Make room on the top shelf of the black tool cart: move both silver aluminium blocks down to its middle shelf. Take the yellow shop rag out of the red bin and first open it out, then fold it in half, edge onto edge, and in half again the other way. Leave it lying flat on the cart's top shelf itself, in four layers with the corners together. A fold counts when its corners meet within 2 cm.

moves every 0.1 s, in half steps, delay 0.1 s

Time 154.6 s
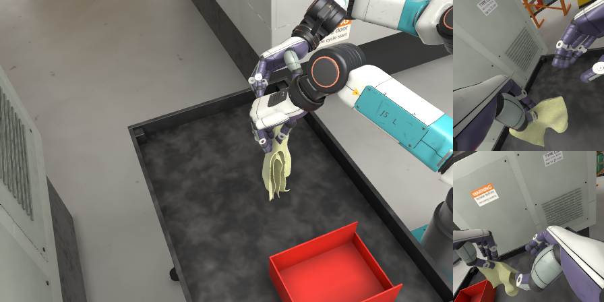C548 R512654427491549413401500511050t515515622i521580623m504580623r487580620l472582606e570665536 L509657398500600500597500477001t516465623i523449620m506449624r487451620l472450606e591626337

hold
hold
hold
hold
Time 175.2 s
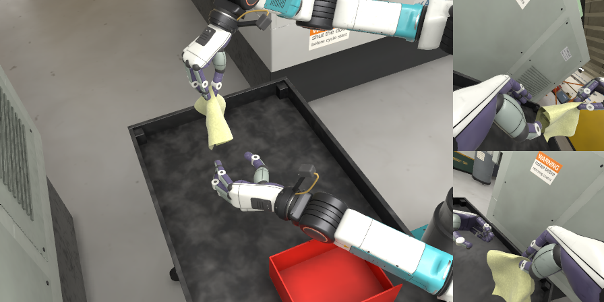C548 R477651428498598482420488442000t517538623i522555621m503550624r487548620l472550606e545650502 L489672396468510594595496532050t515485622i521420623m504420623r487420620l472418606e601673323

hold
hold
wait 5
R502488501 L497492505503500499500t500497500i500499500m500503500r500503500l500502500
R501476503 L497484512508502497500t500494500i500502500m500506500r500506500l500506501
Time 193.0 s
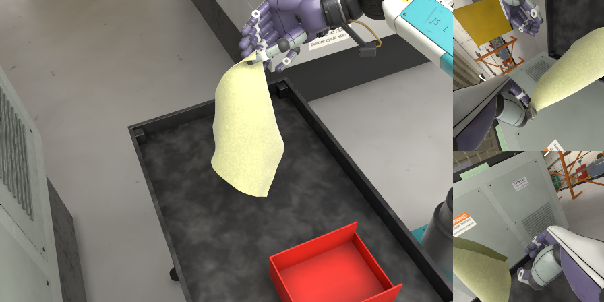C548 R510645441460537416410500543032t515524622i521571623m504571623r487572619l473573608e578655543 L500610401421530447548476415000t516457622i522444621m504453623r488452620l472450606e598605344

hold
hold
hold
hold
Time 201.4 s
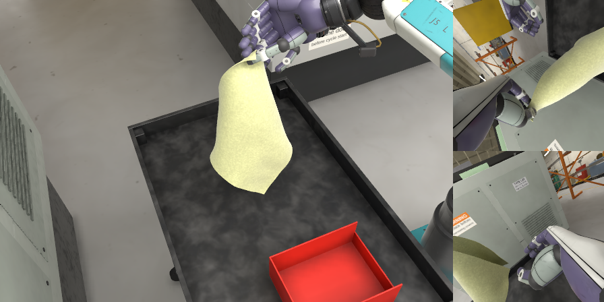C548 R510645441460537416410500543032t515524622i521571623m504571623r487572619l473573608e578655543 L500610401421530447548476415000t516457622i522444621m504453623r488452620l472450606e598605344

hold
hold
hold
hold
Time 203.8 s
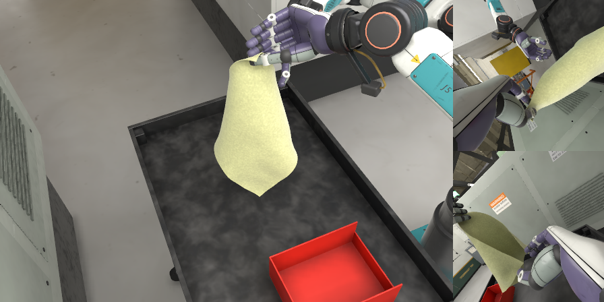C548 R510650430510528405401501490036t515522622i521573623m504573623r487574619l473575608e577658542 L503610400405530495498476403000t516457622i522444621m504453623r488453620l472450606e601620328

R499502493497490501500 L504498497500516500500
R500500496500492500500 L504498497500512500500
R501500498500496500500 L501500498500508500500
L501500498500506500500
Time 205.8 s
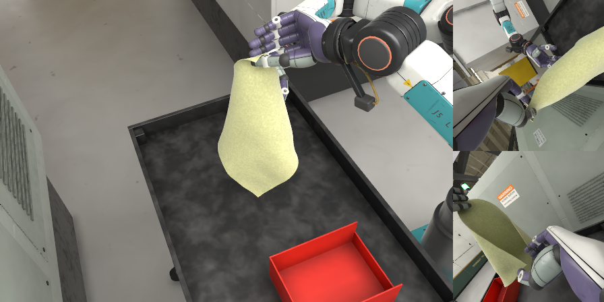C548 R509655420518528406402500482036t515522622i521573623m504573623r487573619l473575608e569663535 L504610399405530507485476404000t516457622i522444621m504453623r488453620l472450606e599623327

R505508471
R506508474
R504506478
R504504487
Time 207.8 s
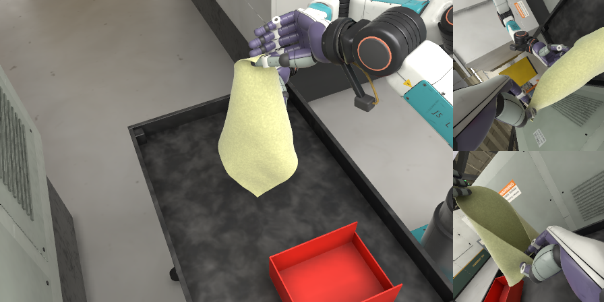C548 R510657413517528406402500482004t515537622i521557622m504554623r487554619l472556607e565666531 L504610399405530507485477404000t516457622i522444621m504453623r488453620l472450606e599623327

Rt500504500i500502501m500495500r500495500
Rt500505500i500498500m500495500r500496500l500499500
Rt500505500i500496499r500497500l500501500
Rt500505500i500496499l500499500
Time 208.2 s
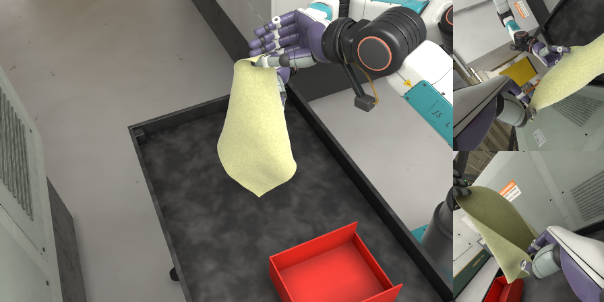C548 R510657413517528406402500482000t516540623i521557622m503550624r487548620l472554607e565666531 L504610399405530507485477404000t516457622i522444621m504453623r488453620l472450606e599623327

Rt499506499i500496499l500496499
Rt499507499l501500500
Rt500505499l500498500
Rt500502499i500496499
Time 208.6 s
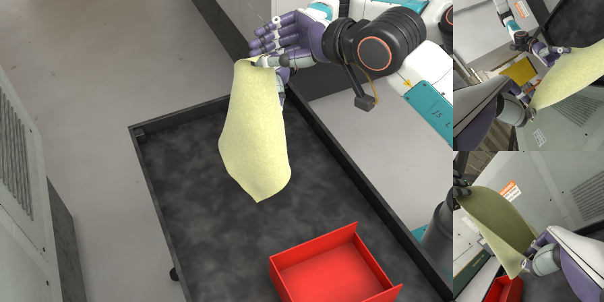C548 R510657413517528406402500482000t515542624i521555621m503550624r487548620l473552607e565666531 L504610399405530507485477404000t516457622i522444621m504453623r488453620l472450606e599623327

Ri500496499
Ri500496499l500499500
Ri500496499
Ri500496499
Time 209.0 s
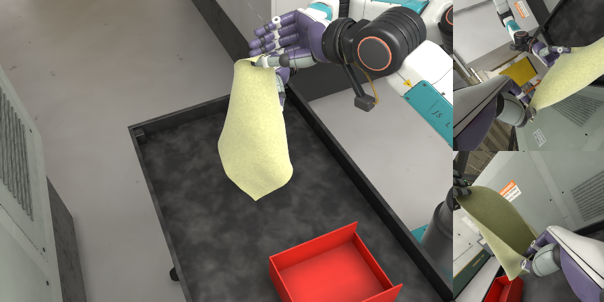C548 R510657413517528406402500482000t515540623i521554621m503550624r487548620l472550606e565666531 L504610399405530507485477404000t516457622i522444621m504453623r488453620l472450606e599623327

Ri500495499
Ri500498500
Rt501512496i499496499m501495498
Rt502520491i499492497m501493497
Rt503525488i499489496m501492496
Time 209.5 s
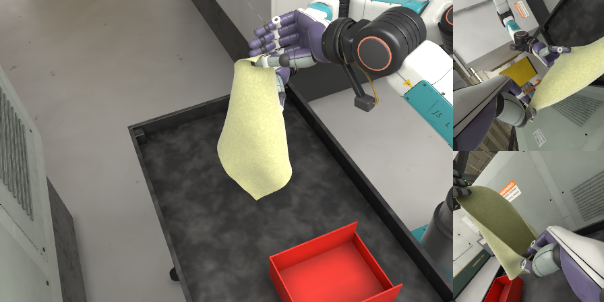C548 R510657413517528406402500482000t516541623i521553621m504549624r487548620l472550606e565666531 L504610399405530507485477404000t516457622i522444621m504453623r488453620l472450606e599623327

hold
hold
Ri498489496
hold
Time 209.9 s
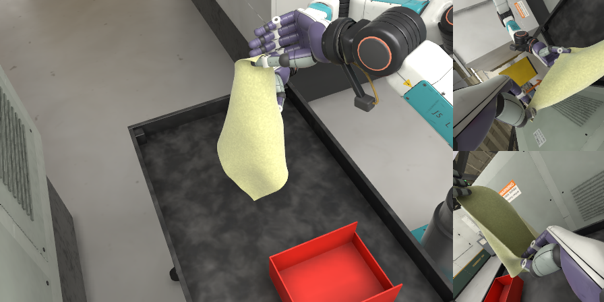C548 R510657413517528406402500482000t516542623i522552620m503549624r487548620l472550606e565666531 L504610399405530507485477404000t516457622i522444621m504453623r488453620l472450606e599623327

hold
hold
hold
hold
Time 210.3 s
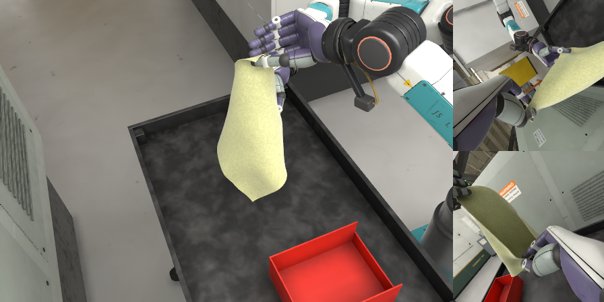C548 R510657413517528406402500482000t515542623i521552620m503549624r487548620l472550606e565666531 L504610399405530507485477404000t516457622i522444621m504453623r488453620l472450606e599623327

hold
R494496499505502503500 L495502496505494498500
R486494497511502505500 L491504491512486495500
R479494497513502506500 L487508485515482492500
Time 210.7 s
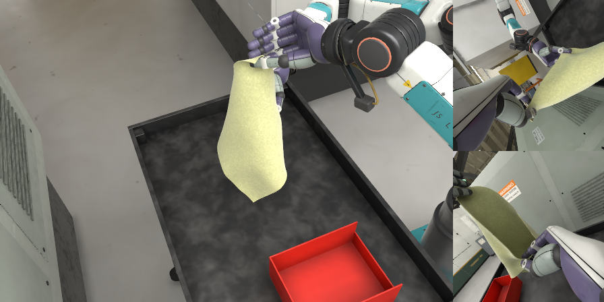C548 R508657412516532407402499482000t515542623i521552620m503549624r487548620l472550606e564666530 L503611398405531504490481402000t516457622i522444621m504453623r488453620l472450606e600623327

R474492498515504510500 L484510483520478490500
R472490498519504511500e480486481 L480510481523474489500
R469488496521504512500 L479512479526472488500
R467488495522504513500 L478514476529470487500
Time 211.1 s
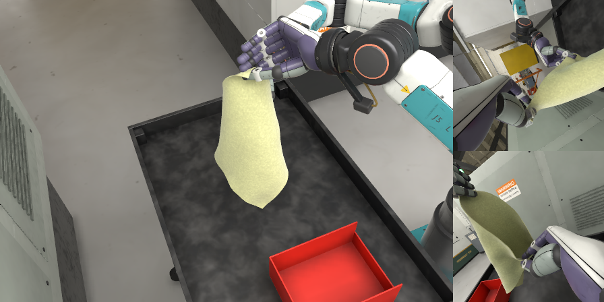C548 R501655412511545411401493484000t515543623i521552620m503549624r487548620l472550606e560663525 L498614393409540492508498400000t516457622i522444621m504453623r488453620l472450606e600623326

R466488497522506515500 L478516476529470487500e504490500
R468488498522504515500 L478514476528470489500
R468490498522504515500 L480514477528470489500
R467490495522504515500 L480518477529470490500
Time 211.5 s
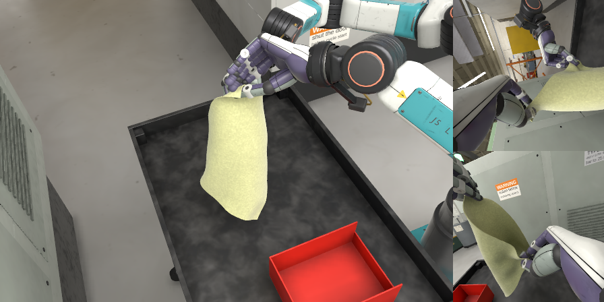C548 R493654411502560420402484486000t515543623i521552620m503549624r487548620l472550606e555661520 L494618387416551482531518407000t516457622i522444621m504453623r488453620l472450606e601622326

R467490495522502515500 L481520475529470490500
R468490498521502517500 L483520476529470490500
R470490498521502517500 L483522476529470492500
R470490498521502517500 L485522477530470493500
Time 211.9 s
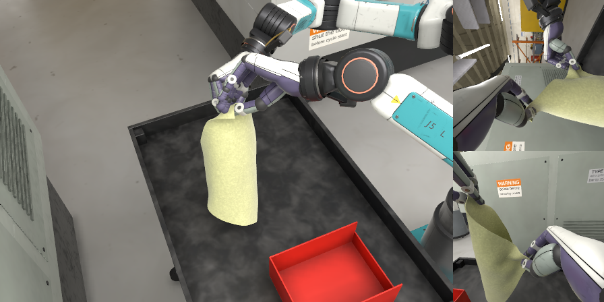C548 R486652411493572431405475484000t515543623i521552620m503549624r487548620l472550606e551658514 L489623382425562476553534422000t516457622i522444621m504453623r488453620l472450606e600623326

R469492496521502517500 L485524475531470495500
R469492496521500517500 L487526476531470495500
R470490498520500519500 L487528476529470494500
R470492501522500519500e491482482 L489528477530470497500
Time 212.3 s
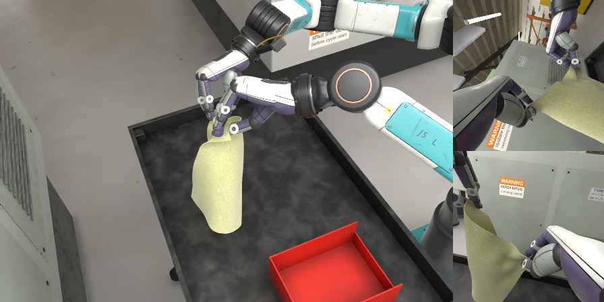C548 R478651411483580443408466479000t515543623i521552620m503549624r487548620l472550606e548655508 L487630376434571476570547447000t516457622i522444621m504453623r488453620l472450606e598628326

R470494501522500519500e494484486 L491528478530468499500
R471494499519498520500e491484482 L492530476530468499500
R471494499519496520500e494490486 L494532477531470500500
R470494501522496519500 L494536475531470500500
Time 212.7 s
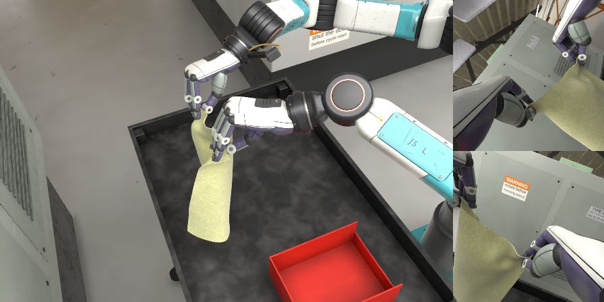C548 R471650411471585456415456471000t515543623i521552620m503549624r487548620l472550606e546652505 L485637371440577478580556477000t516457622i522444621m504453623r488453620l472450606e596634326

R471492499521498521500 L494534475529470501500e492522503
R475494501517498520500 L495532478526472502500
R476496504516496517500 L496530480524474501500
R481496502514496513500 L499524484520478501500
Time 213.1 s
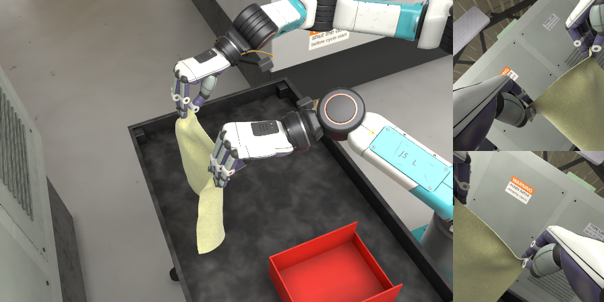C548 R464649412459586468423449462000t515543622i521552620m503549624r487548620l472550606e545650501 L484644366444581483581558507000t516457622i522444621m504453623r488453620l472450606e595640327

R487496500510498512500 L498520486515482501500
R488498501509500509500 L498514490513486502500
R492498503506500505500 L498508495509490500500
R496498503503500504500 L502502496
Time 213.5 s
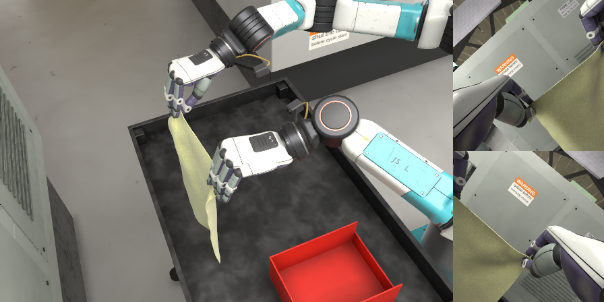C548 R461649412454585473426447458000t515543622i521552620m503549624r487548620l472550606e544650500 L483648364445582485579557521000t516457622i522443622m504453623r488453620l472450606e594643328

L504500497
hold
L502498496500500500500
hold
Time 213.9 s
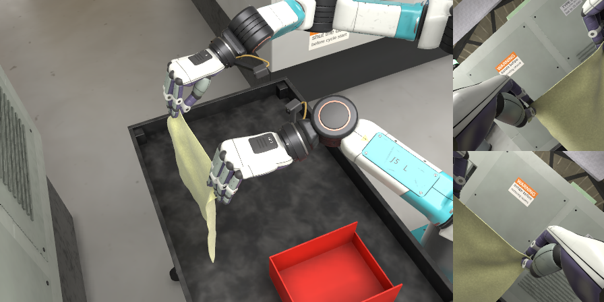C548 R461649412454584473427446458000t515543622i521552620m503549624r487548620l472550606e544650500 L483648364445582485579557522000t516457622i522443622m504453623r488453620l472450606e594643328

hold
hold
hold
hold
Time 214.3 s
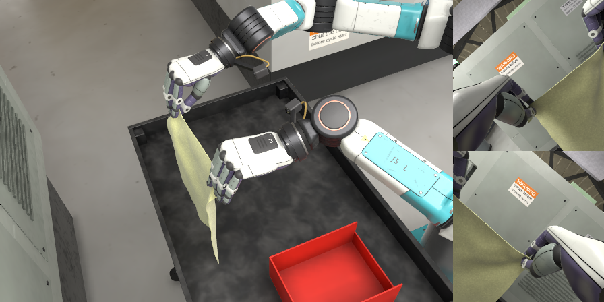C548 R461649412454584473427446458000t515543622i521552620m503549624r487548620l472550606e544650500 L483648364445582485579557522000t516457622i522443622m504453623r488453620l472450606e594643328

hold
hold
hold
hold
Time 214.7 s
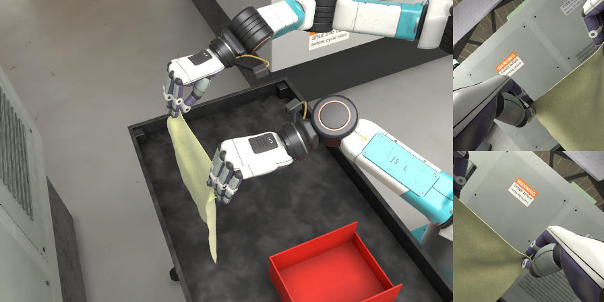C548 R461649412454584473427446458000t515543622i521552620m503549624r487548620l472550606e544650500 L483648364445582485579557522000t516457622i522443622m504453623r488453620l472450606e594643328

hold
hold
hold
hold
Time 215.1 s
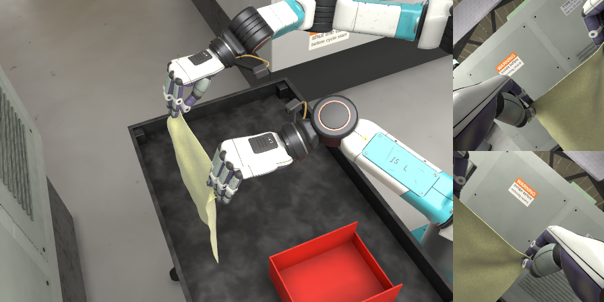C548 R461649412454584473427446458000t515543622i521552620m503549624r487548620l472550606e544650500 L483648364445582485579557522000t516457622i522443622m504453623r488453620l472450606e594643328

hold
hold
hold
R505512504 L506512501
R513528506501500498500 L512528503501500498500
